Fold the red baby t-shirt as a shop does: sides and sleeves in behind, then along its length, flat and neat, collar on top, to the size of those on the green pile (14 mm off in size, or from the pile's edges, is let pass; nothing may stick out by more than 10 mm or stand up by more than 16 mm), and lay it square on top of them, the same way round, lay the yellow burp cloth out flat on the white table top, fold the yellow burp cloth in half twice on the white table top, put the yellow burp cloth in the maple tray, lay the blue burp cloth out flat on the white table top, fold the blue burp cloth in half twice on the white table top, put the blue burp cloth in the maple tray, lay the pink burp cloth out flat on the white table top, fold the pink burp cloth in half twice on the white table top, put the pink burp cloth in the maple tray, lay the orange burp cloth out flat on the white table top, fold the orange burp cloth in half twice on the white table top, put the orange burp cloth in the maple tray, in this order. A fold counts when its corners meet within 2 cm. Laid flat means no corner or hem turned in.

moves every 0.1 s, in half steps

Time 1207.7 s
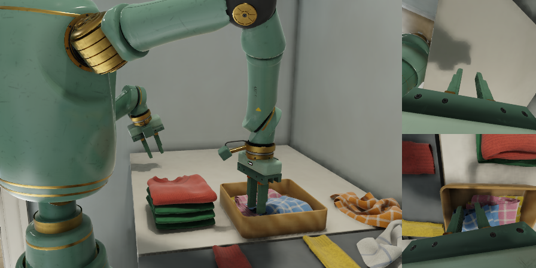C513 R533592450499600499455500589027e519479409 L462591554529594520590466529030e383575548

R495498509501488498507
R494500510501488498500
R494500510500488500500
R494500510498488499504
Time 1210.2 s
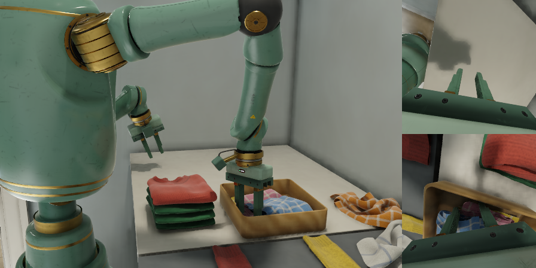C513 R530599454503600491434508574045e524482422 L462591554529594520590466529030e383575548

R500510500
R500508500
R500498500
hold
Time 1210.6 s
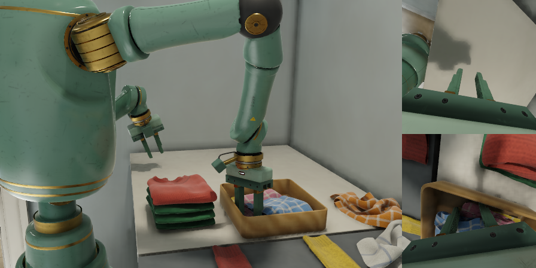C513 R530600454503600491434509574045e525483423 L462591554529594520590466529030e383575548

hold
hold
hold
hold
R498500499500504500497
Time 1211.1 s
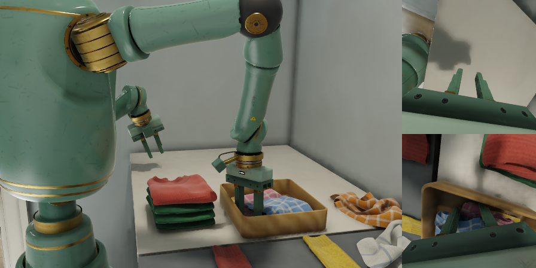C513 R530600454503600491434508575045e525483423 L462591554529594520590466529030e383575548

R498500499500508500500
R497500500500512500500
R496500499500514500497
R496500499500516500500
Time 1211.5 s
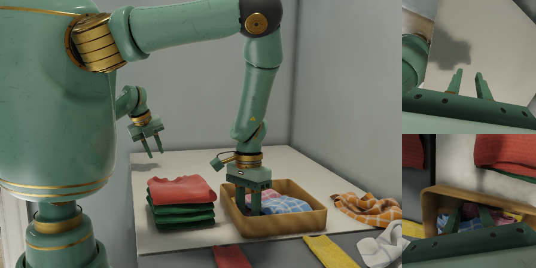C513 R529600454502600491441509581039e525483423 L462591554529594520590466529030e383575548

R494498500500518500500
R494500500500516500500
R496500499502514501500
R497500500502512501500
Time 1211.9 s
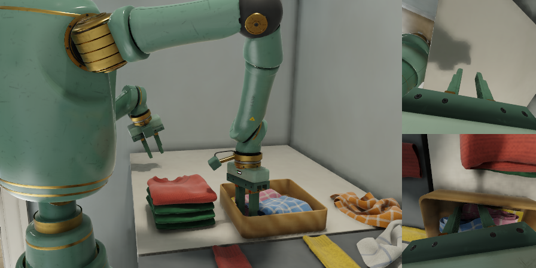C513 R528600454501600491452508587039e525483422 L462591554529594520590466529030e383575548

R497500500500510500500
R497500500500506500500
R500498500
hold
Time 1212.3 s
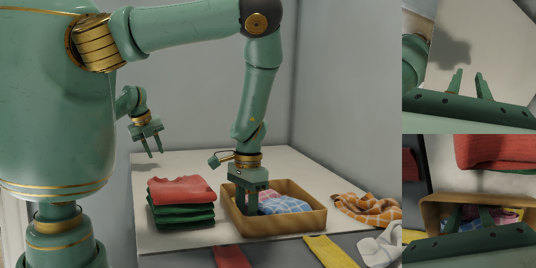C513 R528600454500600491455508589039e525483422 L462591554529594520590466529030e383575548

hold
hold
R500494500
R500490500
R498488499
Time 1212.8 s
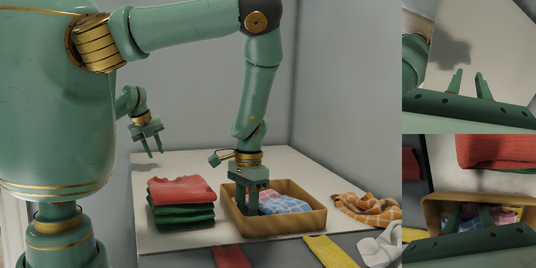C513 R528599454500600491455508589039e524482422 L462591554529594520590466529030e383575548

R498488499
R500488500
R500488500
R500488500500498500500
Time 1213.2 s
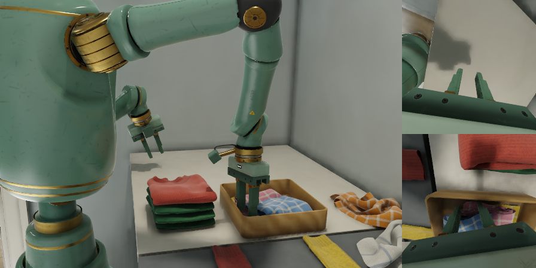C513 R528597454500600491455508589039e524480421 L462591554529594520590466529030e383575548

R500488500501490498500
R498490499503482497495
R500492497503478497500
R501492496503476497500
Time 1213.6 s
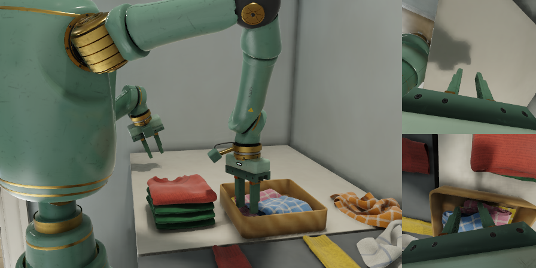C513 R528594454503600493443507582039e523479418 L462591554529594520590466529030e383575548

R504492495504474495505
R504494495504472495490
R504496493504472495500
R505496494504470495500
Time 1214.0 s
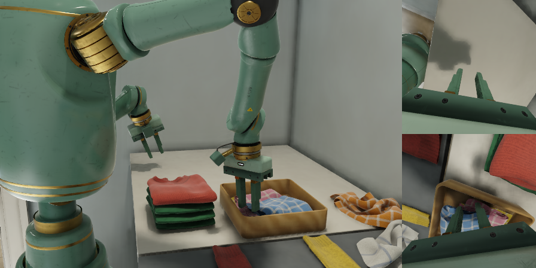C513 R529593453508600498427507568029e521479414 L462591554529594520590466529030e383575548

R504498493504470495500e491504474
R504498493504470495500e489508473
R504498495501472496500e493504484
R504500495497472495504
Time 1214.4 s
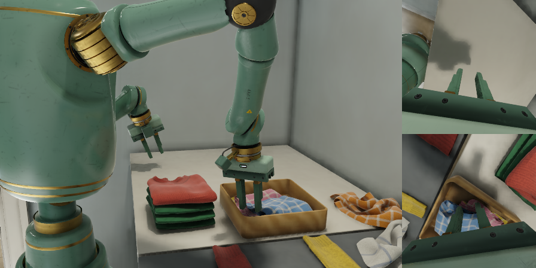C513 R530593451510599502415508552029e519480409 L462591554529594520590466529030e383575548

R504502498495472493500
R503502497494474492497
R501502496494476492500
R500504497494476495500
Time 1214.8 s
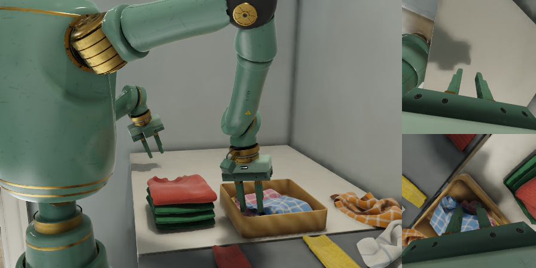C513 R531594451516599500406516530031e519480410 L462591554529594520590466529030e383575548

R501504498495478496500
R503504497497480495494
R503504497497484495500
R501502498495486496500
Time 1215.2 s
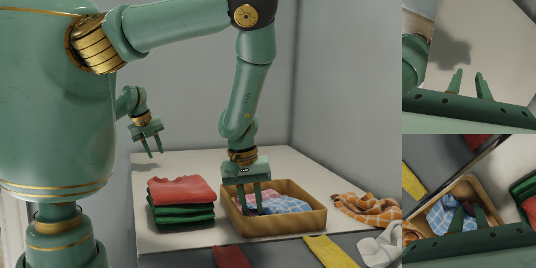C513 R531595450519598499403519517025e520480411 L462591554529594520590466529030e383575548

R500500500
R500500500500498500500
R498500499
hold
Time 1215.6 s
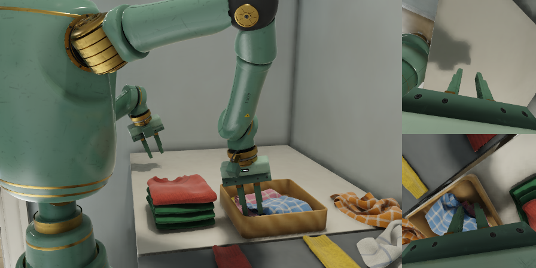C513 R532595450520598499403520514025e520480411 L462591554529594520590466529030e383575548

R500500500500500500497
R499502502
R497506500
R496508499
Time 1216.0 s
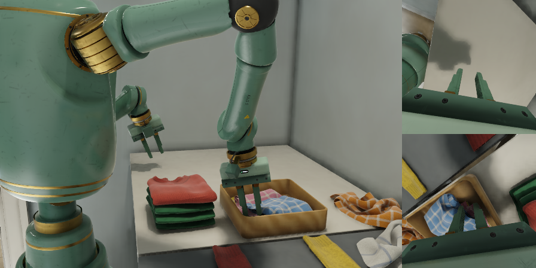C513 R531596450520598499403520513022e521481411 L462591554529594520590466529030e383575548

R496510499
R497510500
R499508502
R500508500
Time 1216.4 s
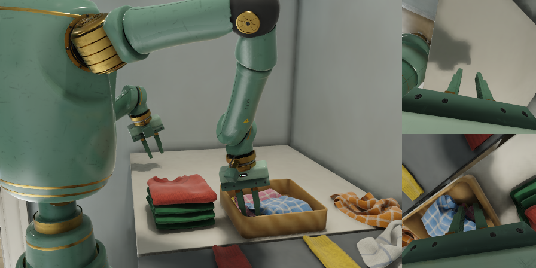C513 R531598450520598499403520514022e521483412 L462591554529594520590466529030e383575548

R498508499
R498508499
R500510500
R499510502
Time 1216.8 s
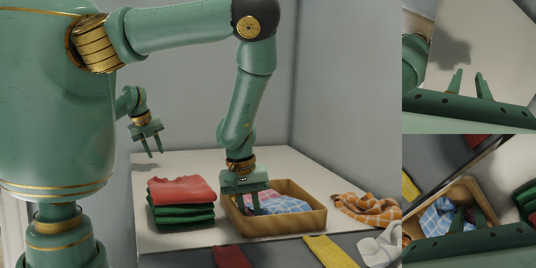C513 R531600450520598499403520514022e522485412 L462591554529594520590466529030e383575548

R500508500
R500500500
hold
hold
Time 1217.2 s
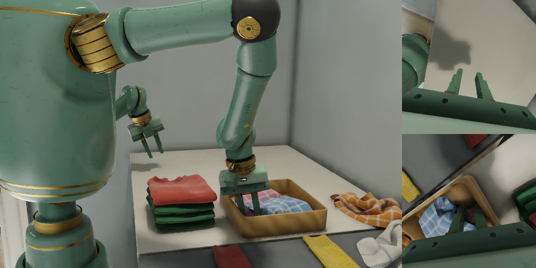C513 R531601450520598499403520514022e522485412 L462591554529594520590466529030e383575548

hold
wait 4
R498500499502500501496
R498502499
R497502500500500500497
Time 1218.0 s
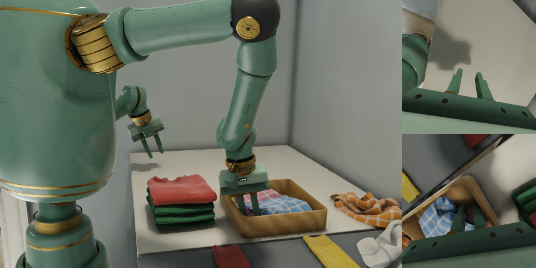C513 R531601450520598500403520514018e522485412 L462591554529594520590466529030e383575548

R497502500
R496502499500500500497
R494502500
R494502500500500500497
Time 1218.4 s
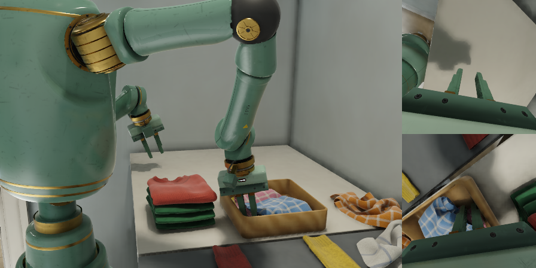C513 R530601450520598500403520514012e522486412 L462591554529594520590466529030e383575548

R494502500
hold
R494502500
R494502500
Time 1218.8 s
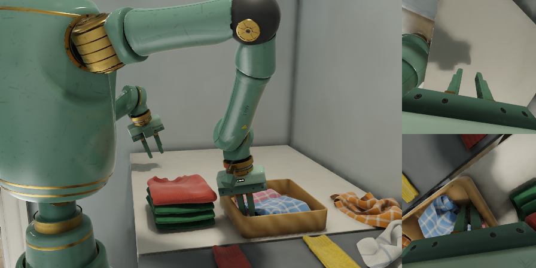C513 R530601450521598500403521514008e522486412 L462591554529594520590466529030e383575548

hold
R497502500499500502503
R497502500500500503503
hold
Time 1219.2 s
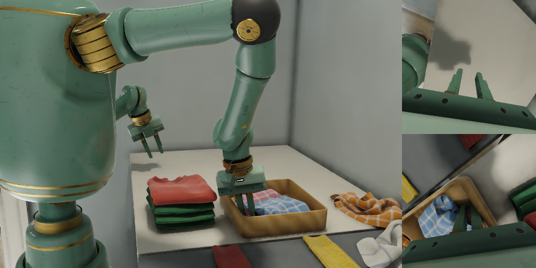C513 R529601451520598500403520514010e522486412 L462591554529594520590466529030e383575548

R497502500500500500497
hold
hold
hold
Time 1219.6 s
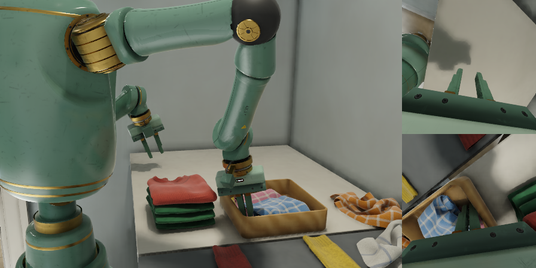C513 R529601451520598499403520514004e522486412 L462591554529594520590466529030e383575548

R501490498500496503500
R504478498500492503509
R506474500499488504500
R507478498500486506508
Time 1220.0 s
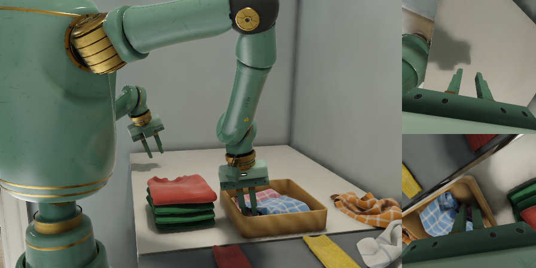C513 R530597450517598501402517507021e521482412 L462591554529594520590466529030e383575548

R511482496500484506500
R512484495500484506506
R511486493500484503500
R511488493500486503504
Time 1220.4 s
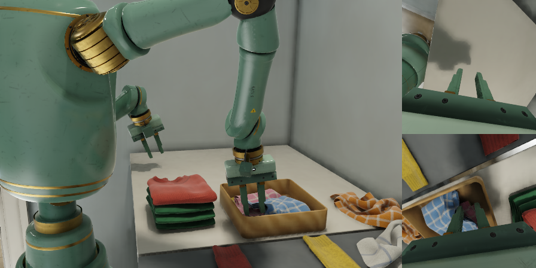C513 R532594449514599503401514495031e520476413 L462591554529594520590466529030e383575548

R512494492500488503500
R511498493500490503500
R504498495500494503500
R501498498
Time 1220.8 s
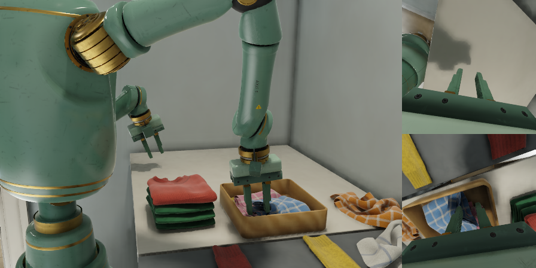C513 R534593448511599505401512489031e520473417 L462591554529594520590466529030e383575548

hold
hold
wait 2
R499502502500498494500
R502504504499498486500
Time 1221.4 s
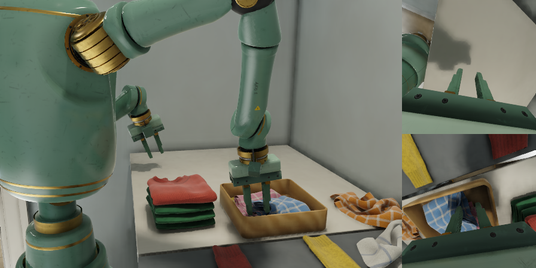C513 R534594448515599504402515488031e520474415 L462591554529594519590466529030e383575548

R506506508501500480500
R509508508502500479491
R510510506502498479500
R509510505501498483500
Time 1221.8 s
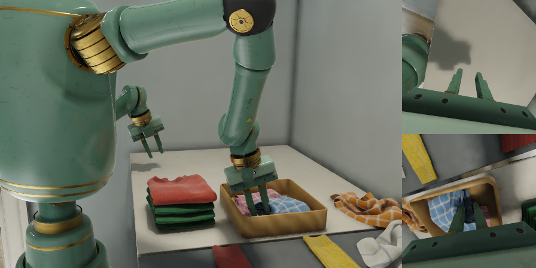C513 R536596450530595505405530487022e518483406 L462591554529594520590466529030e383575548

R506506502502500491500
R502502501501500496500
hold
hold
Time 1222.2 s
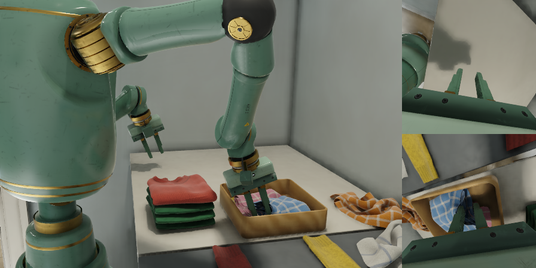C513 R537596450533594506406533488022e518486405 L462591554529594520590466529030e383575548

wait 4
R500502497
R500504497
R500506500502500501500
hold
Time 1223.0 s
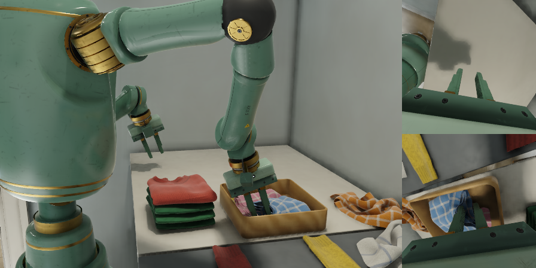C513 R537597450532594506406533488022e518486405 L462591554529594520590466529030e383575548

R499504502
R500504500
R501506498
hold
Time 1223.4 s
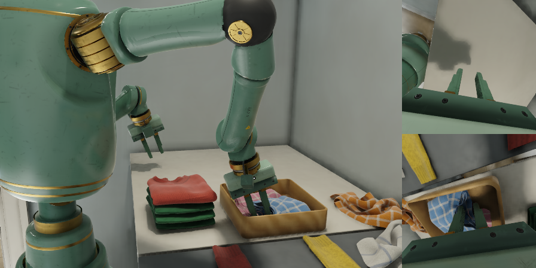C513 R537598450532595506406533488022e519487405 L462591554529594520590466529030e383575548

R500504500
R500504500
R500504500
R498506499
